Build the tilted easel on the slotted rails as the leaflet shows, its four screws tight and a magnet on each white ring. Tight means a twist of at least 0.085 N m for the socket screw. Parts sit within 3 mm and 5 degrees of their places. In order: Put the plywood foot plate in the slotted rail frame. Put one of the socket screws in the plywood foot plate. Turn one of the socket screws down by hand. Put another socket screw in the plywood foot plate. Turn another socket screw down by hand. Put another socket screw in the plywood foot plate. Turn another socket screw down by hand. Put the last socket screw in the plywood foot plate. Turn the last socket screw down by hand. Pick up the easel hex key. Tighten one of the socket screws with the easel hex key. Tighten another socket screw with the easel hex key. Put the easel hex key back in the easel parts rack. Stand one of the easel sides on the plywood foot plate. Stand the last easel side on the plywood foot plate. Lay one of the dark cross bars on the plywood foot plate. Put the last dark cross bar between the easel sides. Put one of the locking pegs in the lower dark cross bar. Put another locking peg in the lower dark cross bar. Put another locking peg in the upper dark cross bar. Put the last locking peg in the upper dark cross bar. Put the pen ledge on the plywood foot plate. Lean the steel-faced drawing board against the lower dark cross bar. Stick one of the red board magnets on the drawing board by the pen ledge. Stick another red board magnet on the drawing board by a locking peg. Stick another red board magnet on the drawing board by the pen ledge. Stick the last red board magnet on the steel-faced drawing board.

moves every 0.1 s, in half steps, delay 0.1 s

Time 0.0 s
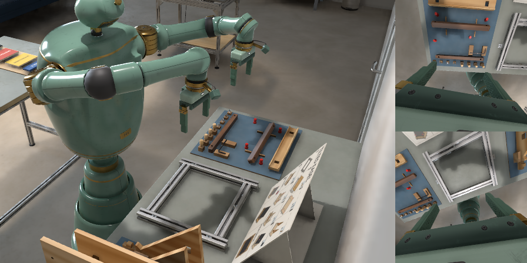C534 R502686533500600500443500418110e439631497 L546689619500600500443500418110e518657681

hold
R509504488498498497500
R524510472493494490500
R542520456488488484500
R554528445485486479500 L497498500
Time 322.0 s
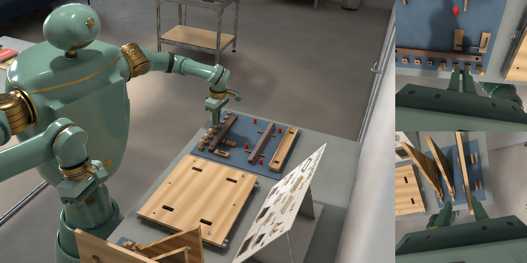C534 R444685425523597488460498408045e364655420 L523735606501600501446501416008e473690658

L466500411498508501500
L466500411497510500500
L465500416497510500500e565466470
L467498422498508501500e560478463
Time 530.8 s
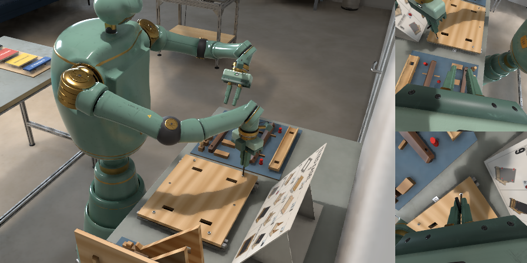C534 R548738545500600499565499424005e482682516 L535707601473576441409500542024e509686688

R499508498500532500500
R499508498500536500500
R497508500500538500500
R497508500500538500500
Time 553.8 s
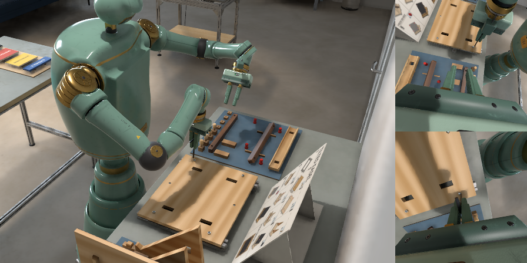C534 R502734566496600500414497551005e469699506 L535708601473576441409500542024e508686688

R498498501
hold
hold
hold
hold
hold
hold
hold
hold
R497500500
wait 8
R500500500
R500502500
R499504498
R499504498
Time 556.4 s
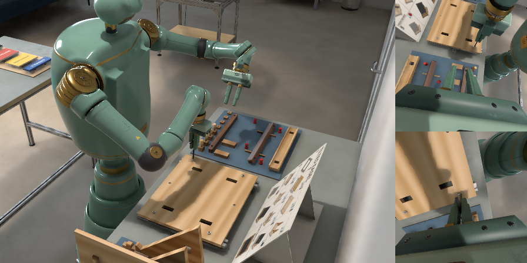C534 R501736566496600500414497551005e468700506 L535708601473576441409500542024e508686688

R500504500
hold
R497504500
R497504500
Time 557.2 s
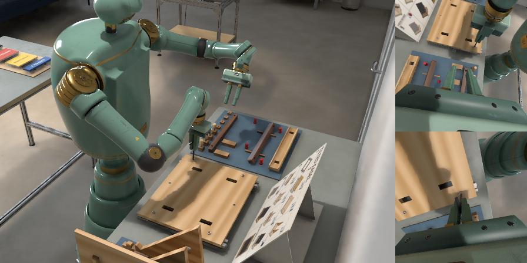C534 R501737566497600500414497551005e468701506 L535707601473576441409500542024e508686688

R500500500
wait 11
R500502500
hold
R500502500500504500500
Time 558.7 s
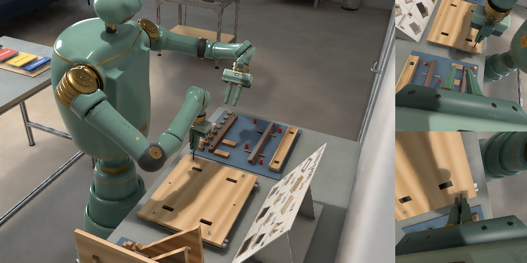C534 R502737566496600500414497551005e468701506 L535707601473576441409500542024e508686688

R500504500500510500500
R500502500500514500500
R500502500500516500500
R500502500500518500500
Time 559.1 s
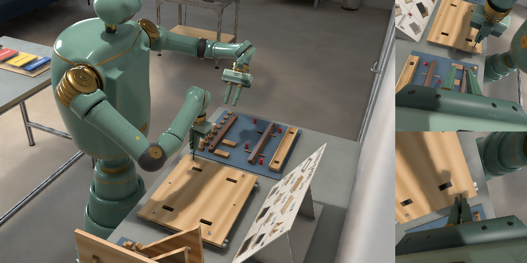C534 R502737566496600500418497556005e468700506 L535707601473576441409500542024e508686688

R498502501499518498500
R497502500499516498500
R499502498500516500500
R499502498501518502500
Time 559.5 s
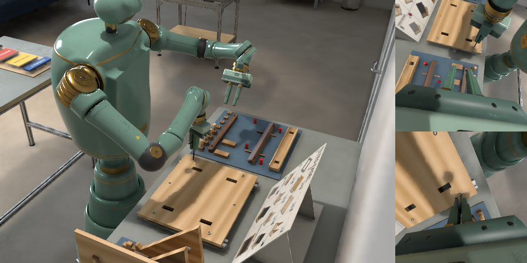C534 R502737566497600500426497567005e468699505 L535708601473576441409500542024e508686688

R500502500500518500500
R500502500500516500500
R500502500498516501500
R500504500498518501500
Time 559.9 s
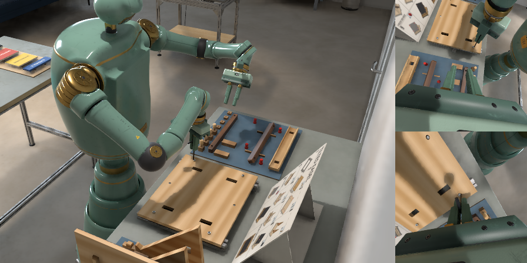C534 R502737566496600502435496576005e469699505 L535707601473576441409500542024e508686688

R498504501499518498500
R498502501499516498500
R500502500500516500500
R499502498501518502500
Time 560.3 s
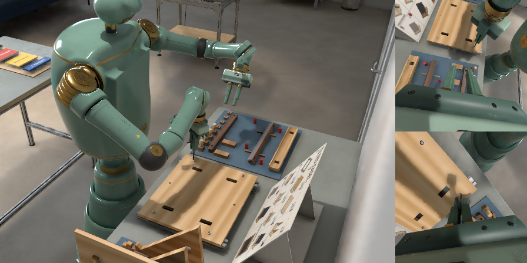C534 R502737566497600501444497583005e469698504 L535707601473576441409500542024e508686688

R499502498500518500500
R499502498500518500500
R499502498500516500500
R499502498500516500500
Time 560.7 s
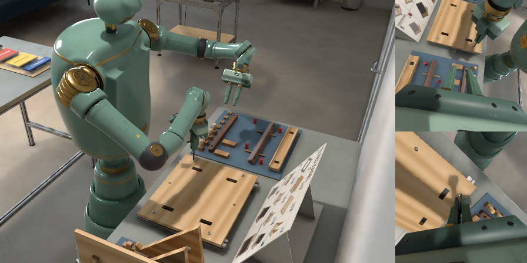C534 R502737566497600502455496589005e469697503 L535707601473576441409500542024e508686688

R500504500498518501500
R500502500498518501500
R500502500500516500500
R500504500500516500500
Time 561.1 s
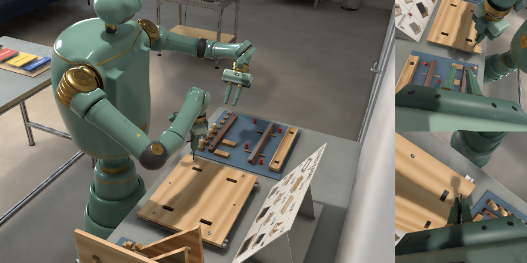C534 R502737566497600502466497594005e470696503 L535707601473576441409500542024e508686688

R499502498500518500500
R497502500499518498500
R500502500498516501500
R500502500498516501500
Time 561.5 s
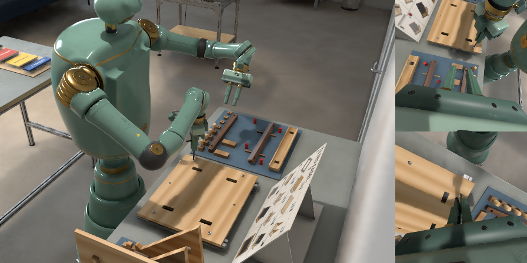C534 R502737566498600503478497598005e470695502 L535708601473576441409500542024e508686688

R500502500500518500500
R500502500500518500500
R500504500500516500500
R500502500500516500500
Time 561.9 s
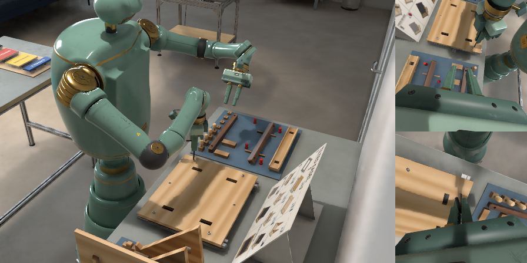C534 R502737566497600503490497599005e470694502 L535707601473576441409500542024e508686688

R500502500500518500500
R499502498500518500500
R497502500499516498500
R497502500499516498500
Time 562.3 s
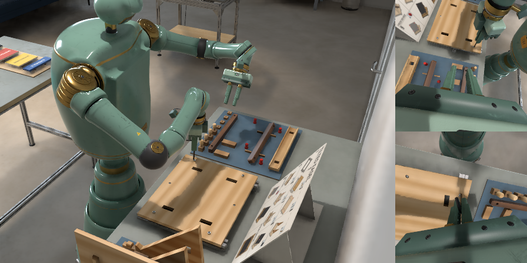C534 R502737566498600504503496600005e470694501 L535708601473576441409500542024e508686688

R500502500498518501500
R500502500500518503500
R500502500500516500500
R500504500500516500500
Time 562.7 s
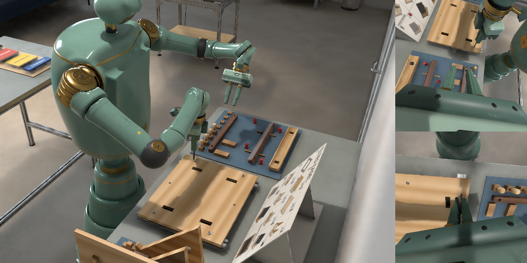C534 R502737566498600503515497599005e471693501 L535707601473576441409500542024e508686688

R500504500500518500500
R499502498500518500500
R499502498500516500500
R499502498500516500500
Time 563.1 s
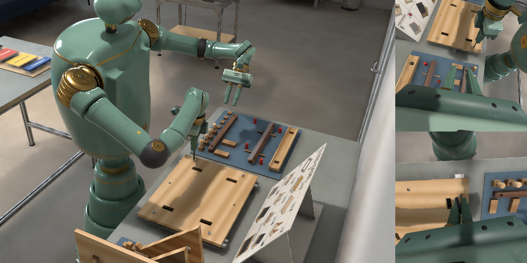C534 R502737566498600504527497596005e471692500 L535708601473576441409500542024e508686688

R500502500498518501500
R500502500498518501500
R500502500500516500500
R498502501499516498500
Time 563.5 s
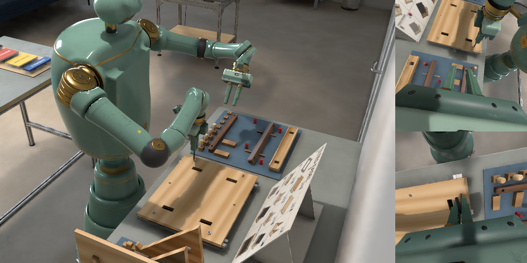C534 R502737566498600504538497592005e471691500 L535707601473576441409500542024e508686688

R498504501499516498500
R500502500500516500500
R500502500501518502500
R500502500500518500500
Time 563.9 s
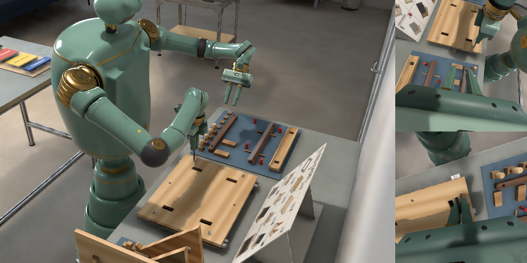C534 R502737566499600504549497587005e471690500 L535707601473576441409500542024e508686688

R499502498500516500500
R499502498500516500500
R499502498500518500500
R500502500498518501500
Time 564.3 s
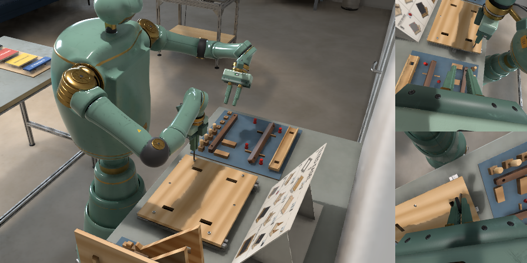C534 R502737566500600504559497581005e471690499 L535707601473576441409500542024e508686688

R500504500498516501500
R500502500500516500500
R500502500500518500500
R500502500500518500500
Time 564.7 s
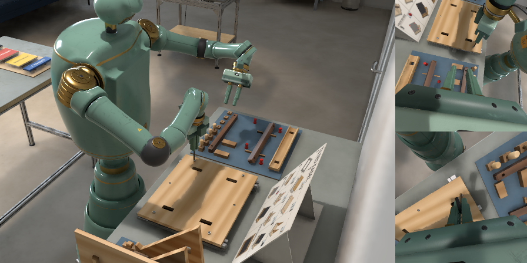C534 R502737566500600504569497573005e472689499 L535707601473576441409500542024e508686688

R498502501499516498500
R498504501499516498500
R500502500500518500500
R499502498501518502500
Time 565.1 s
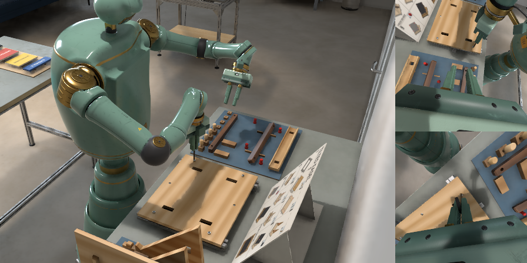C534 R502737566501600504577497564005e472688499 L535707601473576441409500542024e508686688

R499502498500516500500
R500502500498516501500
R500502500498518501500
R500504500500518500500
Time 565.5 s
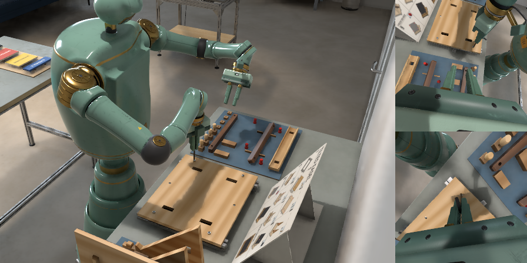C534 R502737566501600504584498554005e472687498 L535707601473576441409500542024e508686688

R500502500500516500500
R500502500500516500500
R500502500500516500500
R499502498500518500500
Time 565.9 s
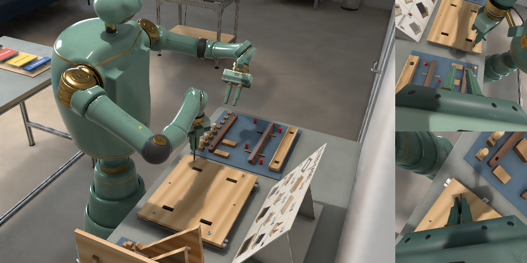C534 R502737566501600504590497543005e473686498 L535707601473576441409500542024e508686688

R499504498500518500500
R499502498500516500500
R499502498500516500500
R500502500498518501500
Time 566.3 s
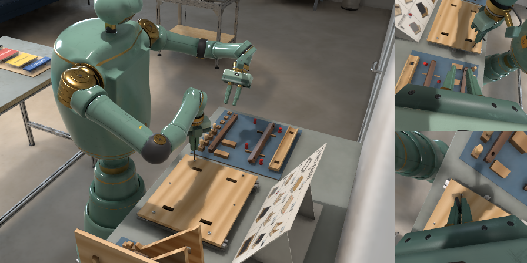C534 R502737566502600504594497533005e473685498 L535707601473576441409500542024e508686688

R498502501497518500500
R498502501499516498500
R500504500500516500500
R500502500501516502500
